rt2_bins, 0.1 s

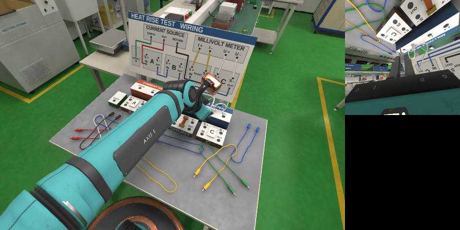R 527 -215 981, 45 -45 -77, 70 72 -1, 12. Camera 67 -167 1484, 64 13 -76, 21 -98 2

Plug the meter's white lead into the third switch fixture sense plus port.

0 132 127 121 118 118 126 255
